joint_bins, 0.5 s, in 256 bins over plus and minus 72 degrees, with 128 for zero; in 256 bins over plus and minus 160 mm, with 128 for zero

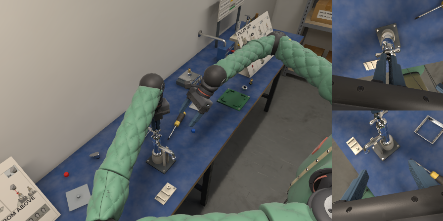R joints 84 44 -81 129 -105 64 -153, 633 7 218, 27 50 -82, 88 -48 -1, 80. L joints 84 42 -75 114 89 -102 42, 702 133 225, 0 1 -100, -48 -88 -1, 7. Torso joints 646. Base. Camera 232 652 965, 45 -57 -68, -80 -60 -3

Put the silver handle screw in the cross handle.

128 128 128 128 128 128 128 186 127 128 128 129 128 128 128 12 128 128 128 128
